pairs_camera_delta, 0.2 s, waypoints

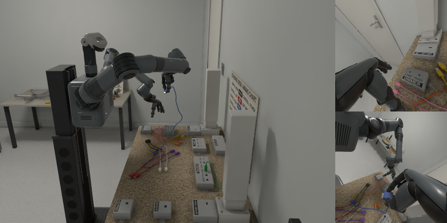R -2 -127 1493, 3 92 39, -34 -35 87, 6, tips 17 30 123, 25 60 125, 6 45 63, -13 42 57. L -74 14 1930, 10 96 28, -58 28 -76, 96, tips 17 13 122, 29 -106 123, 6 -107 125, -18 -107 121. Base. Camera 808, 0 -94 -34

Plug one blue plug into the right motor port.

R: grip=-6 thumb thumb_x=+4 thumb_y=+16 thumb_z=-5 index index_x=-1 index_y=-16 index_z=-6 middle middle_x=+0 middle_y=+0 middle_z=+0 ring ring_x=+0 ring_y=-1 ring_z=+0 | base forward=+0 left=+0 turn_left=+0.0
